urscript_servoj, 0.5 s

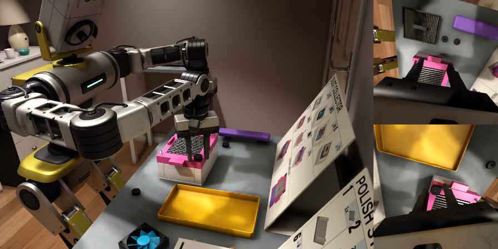R joints 91 18 -87 92 -89 94 -47, 438 -25 898, 0 0 -100, -86 -51 0, 36. L joints 91 45 -77 116 -83 102 163, 381 157 940, 0 0 -100, 100 1 0, 58. Torso joints 325. Base. Camera 710 -734 1351, -35 83 -43, 93 36 -6
servoj([1.5962, 0.3159, -1.5116, 1.6040, -1.5455, 1.6335, -0.8167]) # right
rq_move(171) # right
servoj([1.5883, 0.7797, -1.3445, 2.0229, -1.4544, 1.7809, 2.8383]) # left
rq_move(121) # left
set_torso([0.325])
set_base([0.000, 0.000, 0.0000])

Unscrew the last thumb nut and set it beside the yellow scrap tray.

servoj([1.5982, 0.3115, -1.5141, 1.5989, -1.5453, 1.6330, -0.2043]) # right
set_base([0.000, 0.000, 0.0001])
